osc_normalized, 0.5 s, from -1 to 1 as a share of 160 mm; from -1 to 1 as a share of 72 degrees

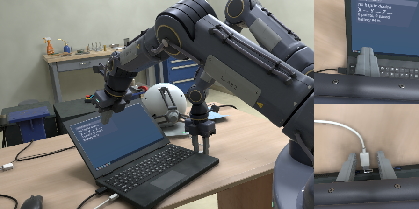R 433 -371 763, -1 0 -100, -89 45 1, 36. L 681 -131 961, 52 -24 -82, -42 -91 0, 0. Camera 184 670 1262, 35 -89 -27, -94 -34 -8

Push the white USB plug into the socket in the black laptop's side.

[-0.003, -0.001, -0.002, -0.002, -0.004, -0.001, 1.00, 0.000, 0.000, 0.000, 0.000, 0.000, 0.000, 1.00]
